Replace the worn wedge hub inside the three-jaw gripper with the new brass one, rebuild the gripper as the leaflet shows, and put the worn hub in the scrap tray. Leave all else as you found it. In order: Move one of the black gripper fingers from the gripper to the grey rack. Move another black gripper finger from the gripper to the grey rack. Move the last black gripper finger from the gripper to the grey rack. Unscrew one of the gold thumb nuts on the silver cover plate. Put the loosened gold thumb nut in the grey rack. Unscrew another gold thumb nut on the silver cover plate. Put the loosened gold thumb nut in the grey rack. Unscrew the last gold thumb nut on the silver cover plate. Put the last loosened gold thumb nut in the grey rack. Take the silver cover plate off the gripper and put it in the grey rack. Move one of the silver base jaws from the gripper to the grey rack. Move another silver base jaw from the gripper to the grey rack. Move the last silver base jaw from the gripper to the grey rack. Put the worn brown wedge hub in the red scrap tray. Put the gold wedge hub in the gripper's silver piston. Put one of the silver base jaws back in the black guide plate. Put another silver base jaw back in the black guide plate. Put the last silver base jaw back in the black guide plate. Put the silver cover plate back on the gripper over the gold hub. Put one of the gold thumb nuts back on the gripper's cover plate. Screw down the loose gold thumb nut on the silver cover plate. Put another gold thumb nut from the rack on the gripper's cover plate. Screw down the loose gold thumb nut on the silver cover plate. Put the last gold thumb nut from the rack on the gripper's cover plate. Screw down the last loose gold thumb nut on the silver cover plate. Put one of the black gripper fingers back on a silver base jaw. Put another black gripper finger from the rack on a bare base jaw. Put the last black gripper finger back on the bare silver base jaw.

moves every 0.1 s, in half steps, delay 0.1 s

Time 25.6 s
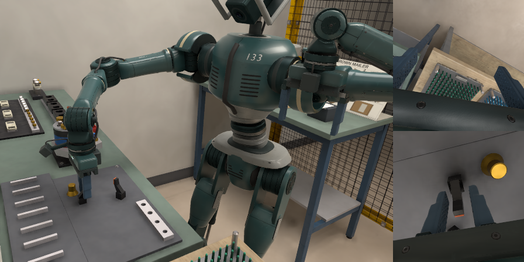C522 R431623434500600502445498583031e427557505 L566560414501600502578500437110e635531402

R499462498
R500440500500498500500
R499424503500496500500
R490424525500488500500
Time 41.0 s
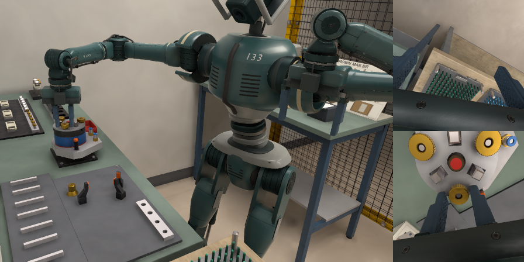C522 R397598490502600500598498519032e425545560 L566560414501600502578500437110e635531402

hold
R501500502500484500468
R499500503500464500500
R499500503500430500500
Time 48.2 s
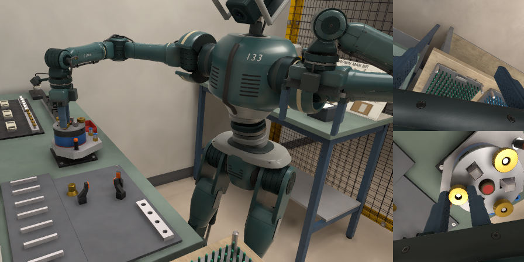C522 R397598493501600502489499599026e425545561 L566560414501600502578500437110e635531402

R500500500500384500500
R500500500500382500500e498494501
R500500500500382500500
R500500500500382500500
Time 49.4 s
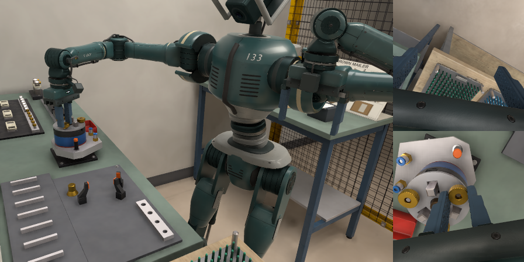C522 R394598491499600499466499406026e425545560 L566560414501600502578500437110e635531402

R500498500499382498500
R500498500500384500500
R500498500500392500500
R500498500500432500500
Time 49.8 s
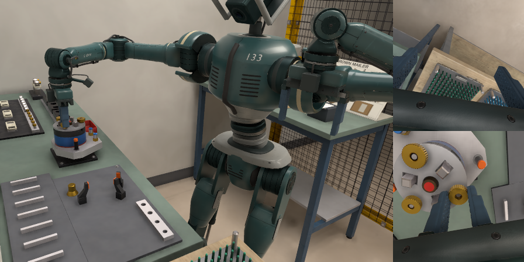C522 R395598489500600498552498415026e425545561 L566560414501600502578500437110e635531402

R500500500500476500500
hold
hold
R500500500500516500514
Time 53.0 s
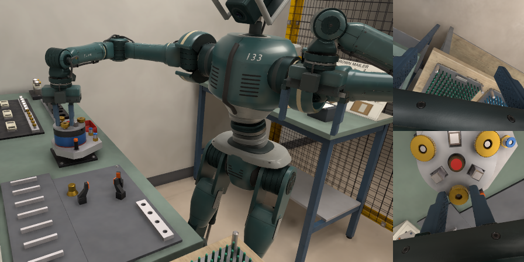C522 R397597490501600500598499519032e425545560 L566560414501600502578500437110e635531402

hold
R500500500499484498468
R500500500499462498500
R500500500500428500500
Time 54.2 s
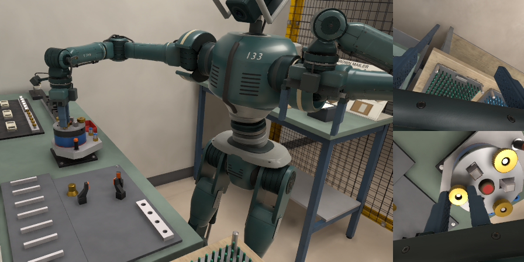C522 R397597493500600502477498597026e425545560 L566560414501600502578500437110e635531402

R499500498500382500500e498496501
R499500498500382500500
R500500500500382500500
R500500500500382500500
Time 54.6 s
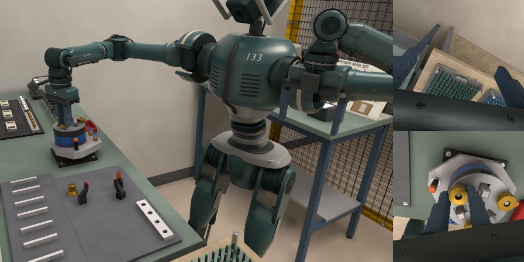C522 R395597493499600502410498543026e425545560 L566560414501600502578501437110e635531402

R500502500500382500500
R500502500500384500500
R500502500500382500500e497494499
R500502500500382500500
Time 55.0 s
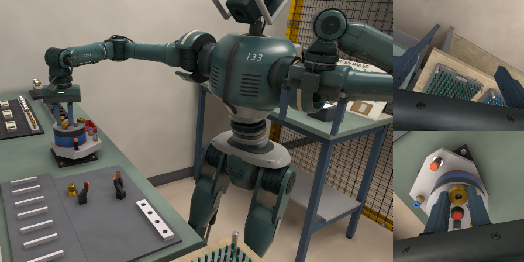C522 R394597492498600500410498457026e425545560 L566560414501600502578500437110e635531402

R500502500500382500500
R500500500500382500500
R500500500500382500500
R500500500500382500500
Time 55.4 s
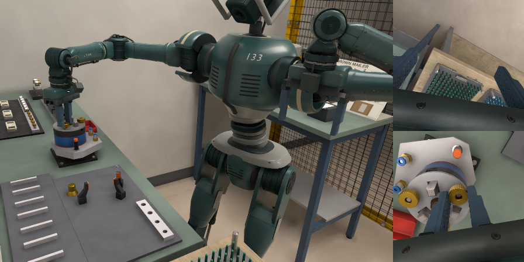C522 R394597490499600498477498403026e425545561 L566560414501600502578500437110e635531402

R500500500500382500500
R498500501500384500500e499496498
R498500501500390500500
R498500501500432500500
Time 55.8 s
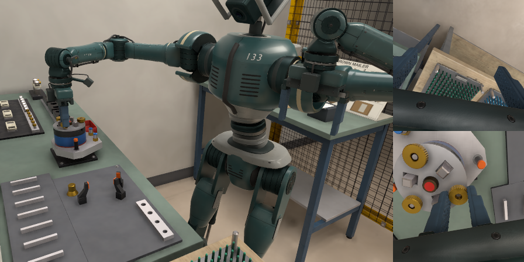C522 R396597490501600498561498421026e425545561 L566559414501600502578500437110e635531402

hold
R498500501500496500500
hold
hold
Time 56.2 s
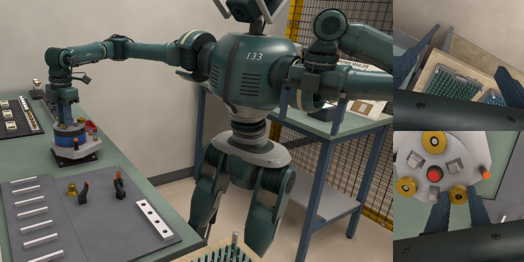C522 R396597490501600498582498443026e425545561 L566560414501600502578500437110e635531402

R500502500500518500514
R500502500500538500507
R500500500500570500500
R502498499500600500500
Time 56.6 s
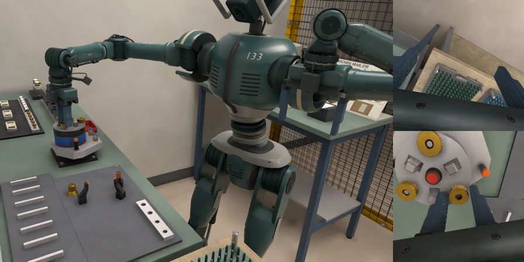C522 R396597490501600498577498436032e425545561 L566560414501600502578500437110e635531402

R502500499500614500500
R500500500500616500500e497496499
R500500500500618500500
R500498500500618500500
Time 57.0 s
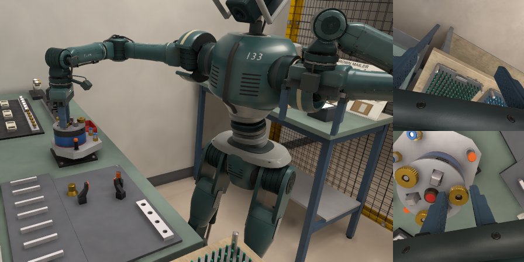C522 R395598490499600499502499400033e425545561 L566560414501600502578500437110e635531402

R501500502500616500500
R500500500500616500500
R502500499500618500500e499496503
R502500499500618500500
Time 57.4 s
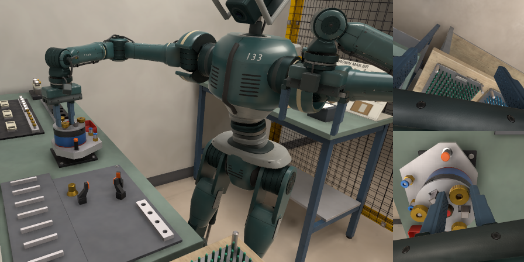C522 R394597492498600500423499436033e425545561 L566560414501600502578500437110e635531402

R500500500498616501500
R500500500500616500500
R500500500500616500500
R499500498500616500500
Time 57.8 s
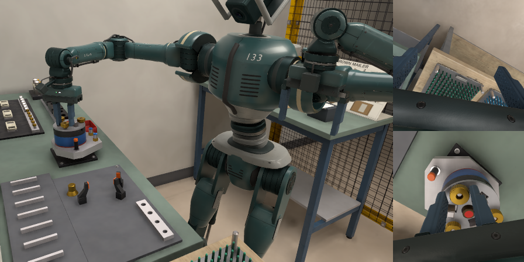C522 R395597493499600501402498520033e425545561 L566560414501600502578500437110e635531402

R499500498500616500500e498494501
R500500500500616500500
R500500500500618500500
R501500502500618500500
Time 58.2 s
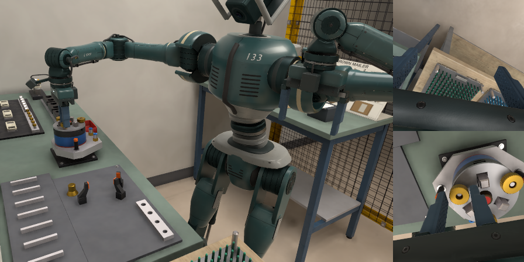C522 R397597493500600502453499588033e425544561 L566560414501600502578500437110e635531402

R498500501500616500500
R498500501500616500500
R500500500500616500500
R500500500500610500500e497494499
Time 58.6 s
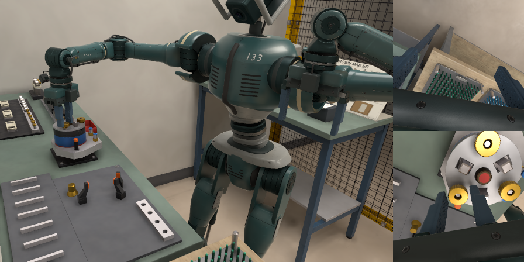C522 R398597492501600501539499592033e425545561 L566560414501600502578500437110e635531402

R500500500500568500500
R500498500500524500500
hold
hold
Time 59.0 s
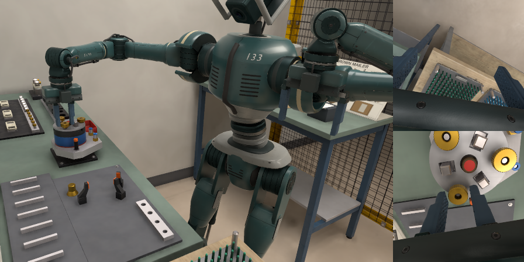C522 R398597491501600500580499559033e425544561 L566560414501600502578500437110e635531402

R499500498500484500468
R499500498500462500500
R499500498500428500500
R499500498500398500500
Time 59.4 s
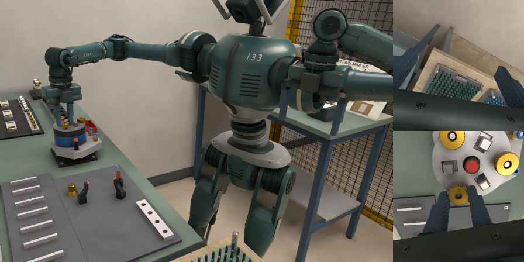C522 R398597491501600500575499566027e425544561 L566560414501600502578500437110e635531402

R499500498500386500500
R499500498500384500500
R499500498500384500500
R499500498500382500500
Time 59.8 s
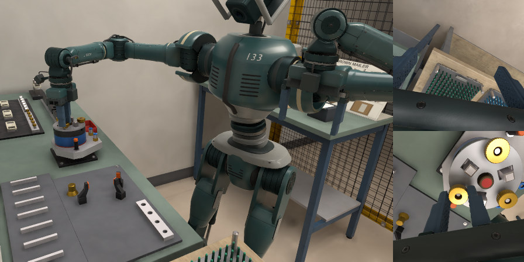C522 R397597493501600502498499600026e425545561 L566560414501600502578500437110e635531402

R499500498500382500500e499494498 Le500500500
R499500498500382500500
R500500496500384500500
R500500496500382500500
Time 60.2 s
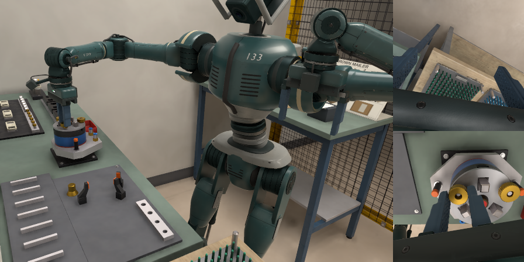C522 R396597493499600502421499561026e425544560 L566560414501600502578500437110e635531402

R500500496498382501500
R501500497498384501500
R501500497500384500500
R501502497500382500500e498496501
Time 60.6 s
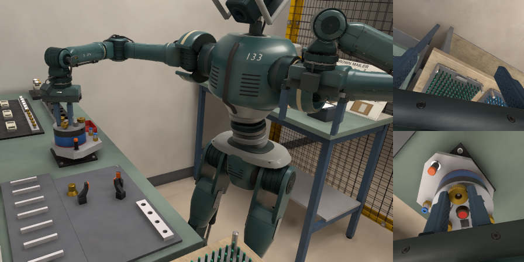C522 R394597492498600501403498477026e425545560 L566560414501600502578500437110e635531402

R501502497499382498500
R501502497499382498500
R501502497499384498500
R501502497500382500500
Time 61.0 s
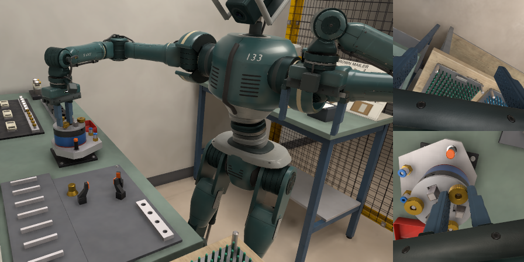C522 R394597491499600499456499410026e425545560 L566560414501600502578500437110e635531402

R501500497500382500500
R501500497499382498500e498494501
R501500497499384498500
R502500499500392500500
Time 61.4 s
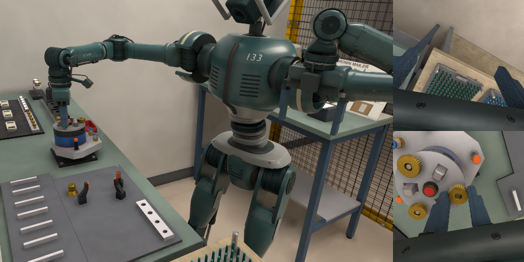C522 R395597490500600499532499405026e425545560 L566560414501600502578500437110e635531402

R502496499500432500500
R499492498500476500500
hold
hold
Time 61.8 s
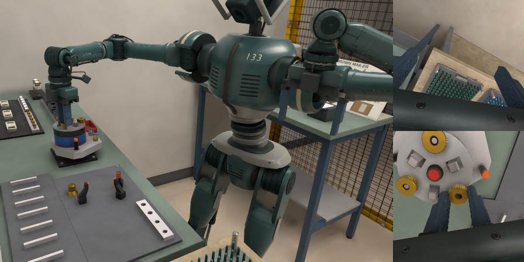C522 R396596489501600499582499443026e425544560 L566560414501600502578500437110e635531402

hold
R501486497498504501500
R505474493498510501500
R518478478500532500500
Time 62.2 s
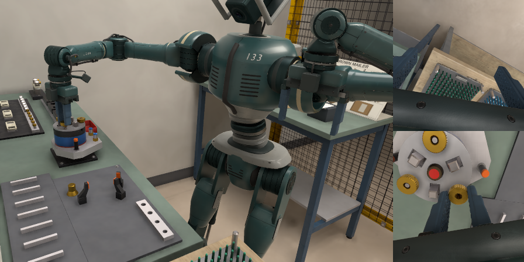C522 R396595489501600499581499442026e425544560 L566560414501600502578500437110e635531402

R529492464500554500500
R536506451500568500500
R540520445499578498500
R544528443499586498500e489502459
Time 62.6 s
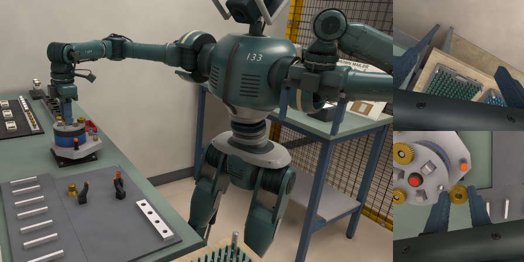C522 R400592483500600498562499421026e424544555 L566560414501600502578500437110e635531402

R545530445500590500500
R545530447500594500500
R545532447500598500500
R544532448498598501500
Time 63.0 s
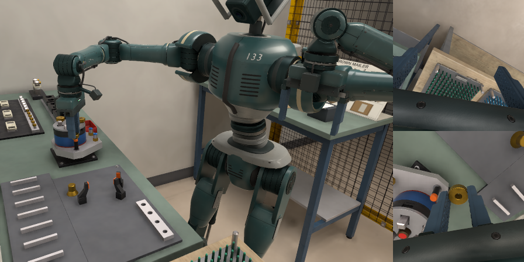C522 R410599470499600499491499400026e421546546 L566560414501600502578500437110e635531402

R543532446498600501500
R541530447500598500500e498508450
R539530448500596500500
R541532447498594501500
